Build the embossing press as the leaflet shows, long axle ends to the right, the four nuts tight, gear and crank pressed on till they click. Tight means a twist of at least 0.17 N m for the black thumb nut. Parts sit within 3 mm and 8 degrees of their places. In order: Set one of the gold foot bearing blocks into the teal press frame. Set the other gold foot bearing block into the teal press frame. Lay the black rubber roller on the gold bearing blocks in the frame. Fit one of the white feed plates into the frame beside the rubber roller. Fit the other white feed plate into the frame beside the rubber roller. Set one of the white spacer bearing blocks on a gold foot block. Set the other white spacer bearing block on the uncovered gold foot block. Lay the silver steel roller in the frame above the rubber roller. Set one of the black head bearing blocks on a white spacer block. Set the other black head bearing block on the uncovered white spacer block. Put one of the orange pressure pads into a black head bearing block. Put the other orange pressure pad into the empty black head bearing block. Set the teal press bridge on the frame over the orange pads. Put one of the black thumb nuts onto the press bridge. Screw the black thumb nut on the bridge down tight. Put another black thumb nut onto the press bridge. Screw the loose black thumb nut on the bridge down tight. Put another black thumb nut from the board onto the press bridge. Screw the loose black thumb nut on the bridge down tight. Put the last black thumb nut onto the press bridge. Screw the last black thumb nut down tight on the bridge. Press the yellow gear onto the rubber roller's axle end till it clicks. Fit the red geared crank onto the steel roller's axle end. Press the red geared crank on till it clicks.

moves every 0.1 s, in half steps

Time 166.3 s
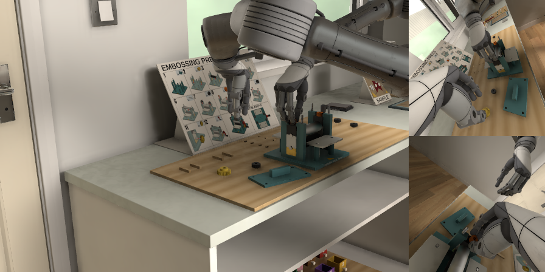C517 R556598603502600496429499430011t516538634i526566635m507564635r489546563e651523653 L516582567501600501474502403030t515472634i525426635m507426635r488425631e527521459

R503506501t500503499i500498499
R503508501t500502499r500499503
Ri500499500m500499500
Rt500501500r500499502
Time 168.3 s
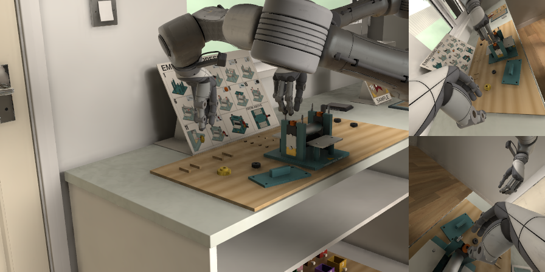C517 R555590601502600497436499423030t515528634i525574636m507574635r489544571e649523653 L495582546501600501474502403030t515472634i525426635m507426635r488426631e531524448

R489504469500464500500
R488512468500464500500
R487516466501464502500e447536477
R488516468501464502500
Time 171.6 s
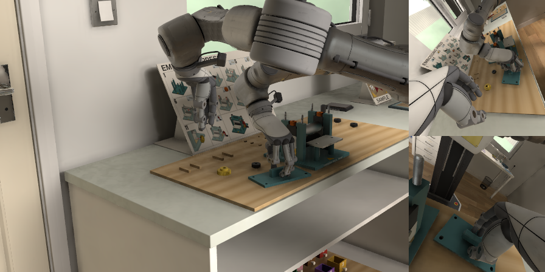C517 R543624574500600501548500413028t515529634i525572636m507573635r489544571e609560621 L495582546501600501474502403030t515472634i525426635m507426635r488426631e531524448

Rt501504500i500494500m500495500
Rt501503500i500494499m500495500
Rt500503500i500494499m500495500
Rt501503500i500494500m500495500
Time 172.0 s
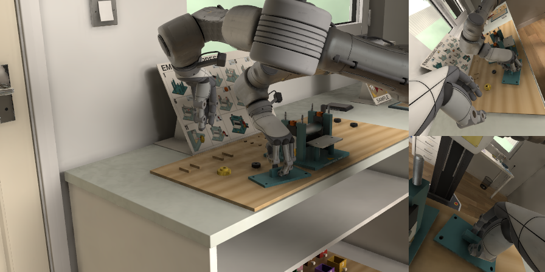C517 R543624574500600501548500413016t516533634i525565635m507567635r489544571e609560621 L495582546501600501474502403030t515472634i525426635m507426635r488426631e531525448

Rt501504500i501500500m500495500
Ri500501500m500495500
Rt499500500i500497499m500499499
Rt501511497i499491498m499494497r500500499
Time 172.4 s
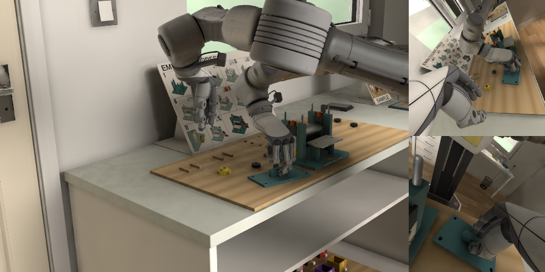C517 R543624574500600501548500413012t516536634i526565636m507563636r489544571e609560621 L495582546501600501474502403030t515472634i525426635m507426635r488426631e531524448

Rt502523491i498486495m499489494r500500497
Rt503531487i497484494m499486493
Rt503529487r500500497
Rt503528488r500500497
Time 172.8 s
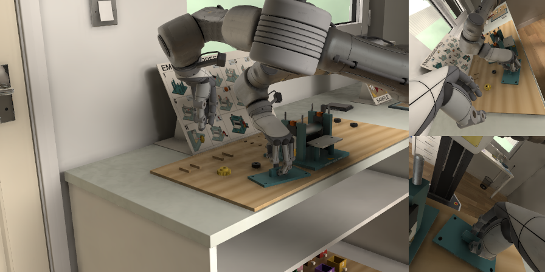C517 R543624574500600501548500412008t516537634i526561635m507562635r489544568e609560621 L495582546501600501474502403030t515472634i525426635m507426635r488426631e531525448

Rt503527489r500500497
Rt503526489r500500497
R504494500t502524491i496487495m499489495r500501497e497496495
R503476498t502523491i497487495r500501497e497484495
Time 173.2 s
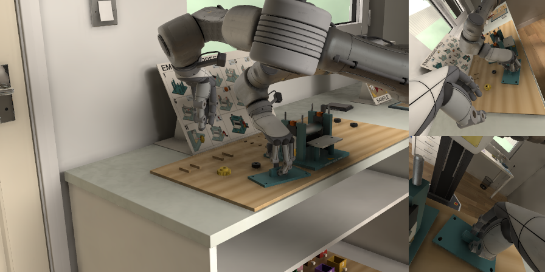C517 R543624574500600501548500412008t516537634i527561635m507562635r489544565e609560621 L495582546501600501474502403030t515472634i525426635m507426635r488426631e531524448

R502450496500498500500t502522492i497488496r500501497e493472492
R502424496500496500500t502521492m498490495e494460490
R503402501500494500500t502520493r500501498e496450489
R506388503500494500500t502520493m499490496e499446491
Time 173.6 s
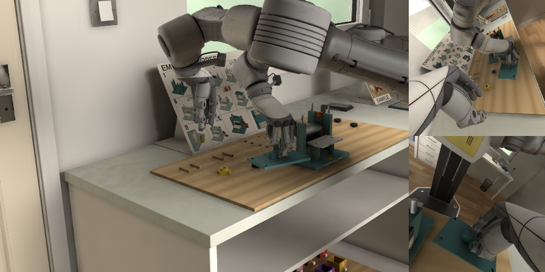C517 R543609574500600501551501414009t516537634i526562636m506562635r489545561e609550620 L495582546501600501474502403030t515472634i525426635m507426635r488426631e531524448

R513384506500494500500t502519493i498488495m500491496r499502499e504444495
R518390519500492500500t502520493e508442498
R523398535499490498500t502519493i498489496e513448502
R535416556499488498500t502519493e521462520
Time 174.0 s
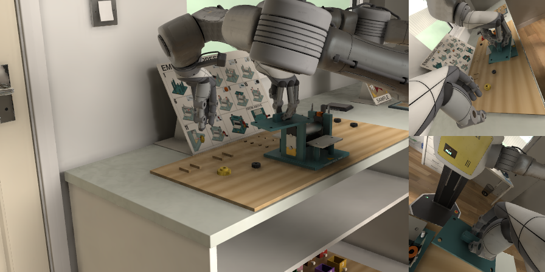C517 R546585578500600501556501417009t516537634i526561636m507562635r488547560e611538622 L495582546501600501474502403030t515472634i525426635m507426635r488426631e531524448

R545436573500486500500t502520493e530472536
R553458587499488498500t502520493e540486548
R557476594499488498500t502520493e543496554
R558496596499488498500t502519493e544506555
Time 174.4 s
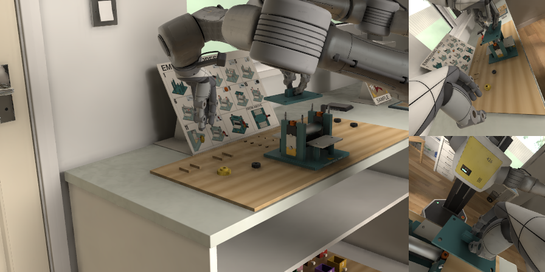C517 R555576593499600500562500422009t516537634i526561636m507562635r488547560e621533633 L495582546501600501474502403030t515472634i525426635m507426635r488426631e531524448

R553514592499488498500t502519493e544518551
R543530574501490497500t502519493e532526539
R533544553502494499500t502519493e522526529
R522544529502496499500t502519493
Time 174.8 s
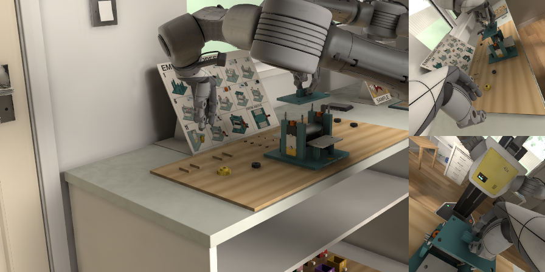C517 R566581612500600500569500427009t516537634i526561636m507562635r488547560e630537644 L495582546501600501474502403030t515472634i525426635m507426635r488426631e531524448

R513536511t502519493
R508520502t502520493
R504504500500500500500t502520493
Rt502520493
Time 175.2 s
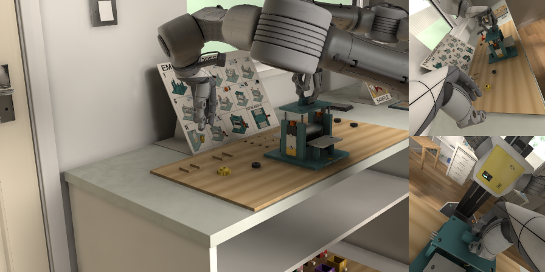C517 R567587613500600500569500428009t516537634i526561636m507562635r488547560e631540645 L495582546501600501474502403030t515472634i525426635m507426635r488426631e531524448

Rt502519493
R504498500t502519493m499492496
R507500500499502498500t502519493
R509504499497504495500t502520493
R506504499t502520493
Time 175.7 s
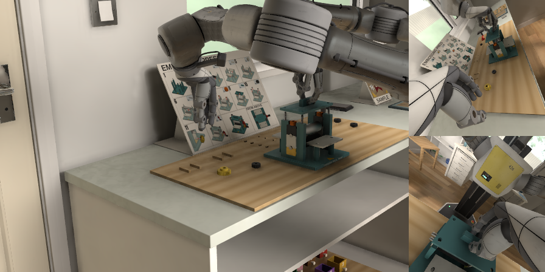C517 R568587613502600499568498427009t516537634i526561636m507562635r488547560e631541646 L495582546501600501474502403030t515472634i525426635m507426635r488426631e531524448

R503504498t502520493
R503506498t502520493
R503510498t502520493
R502514499t502520493
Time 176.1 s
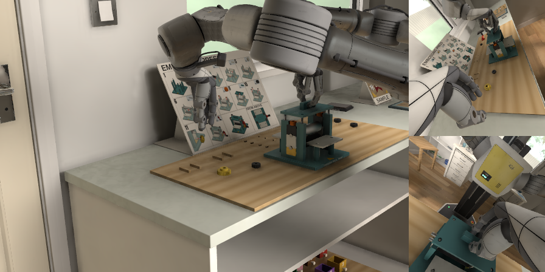C517 R568589613503600498568497427009t516537634i526561636m507562635r488547560e631543646 L495582546501600501474502403030t515472634i525426635m507426635r488426631e531524448

R503514501t502519493
R504512500t502519493
R506508499t502519493
Rt502520493i497488495
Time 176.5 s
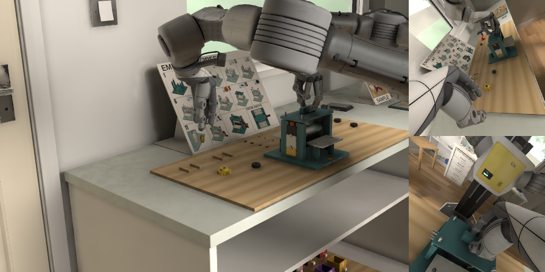C517 R568593613503600498568497427009t516537634i526561636m507562635r488547560e631545646 L495582546501600501474502403030t515472634i525426635m507426635r488426631e531524448

R504498500t502520493
Rt502520493
Rt502520492
R503498501t501516495i498491497m499493497
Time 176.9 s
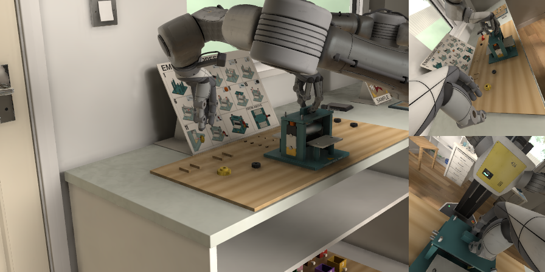C517 R568593613503600498568497427009t516537634i526561636m507562635r488547560e631545646 L495582546501600501474502403030t515472634i525426635m507426635r488426631e531524448

Rt500505499i499497499m500498499
Rt500499500i500501500m500501500
hold
Ri500501500m500501500
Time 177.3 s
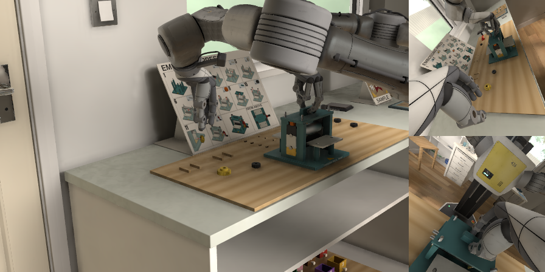C517 R568593613503600498568497427012t516534634i526563636m507563635r488547560e631545646 L495582546501600501474502403030t515472634i525426635m507426635r488426631e531524448

Rt500500499i500501500m500501500
Rt500498500i500503500m500503500
Rt499494500i500508500m500507500r500499503
Rt498491500i500511500m500510500r501497507
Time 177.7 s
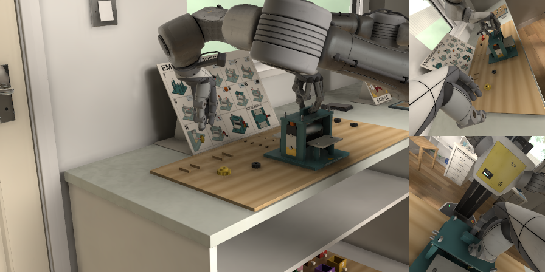C517 R568593613503600498568497427021t515531634i526568636m507568635r489546562e631545646 L495582546501600501474502403030t515472634i525426635m507426635r488426631e531524448

Rt499493500r501497507
Rt500497500r500498507
Rr500499505
hold
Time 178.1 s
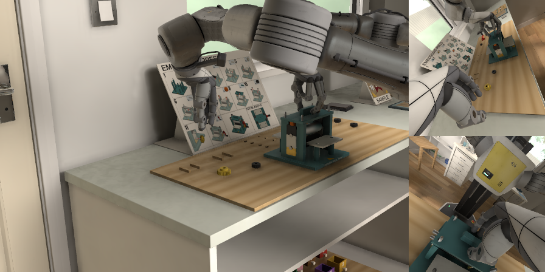C517 R568593613503600498568497427032t515526634i526575636m507574635r489543570e631545646 L495582546501600501474502403030t515472634i525426635m507426635r488426631e531524448

hold
R504496500
R506480499
R508462502500502500500t500499500i500501500m500502500e501478497
R524462530500512500500t499497500i500504500m500504500e526478517
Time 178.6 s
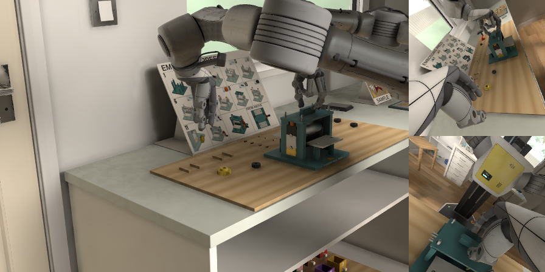C517 R569589613503600498568497426033t515526634i526575636m507575635r489543571e632542646 L495582546501600501474502403030t515472634i525426635m507426635r488426631e531524448

R543472558500522500500e554484538
R554490580500532500500e575494549
R556506588501536502500
R559516588500538500500
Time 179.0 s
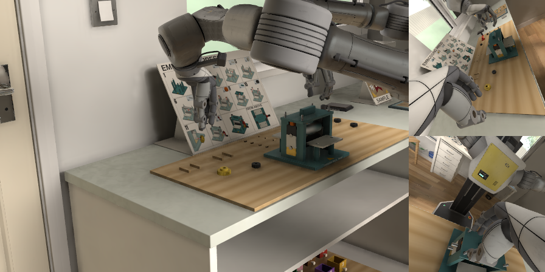C517 R579587629502600499550498413039t514523634i526579636m507578636r489543571e647540657 L495582546501600501474502403030t515472634i525426635m507426635r488426631e531524448

R560516590500538500500e584510541
R560514590500538500500e585506534
R560512590500538500500e579506528
R561514589503538501500e579508524
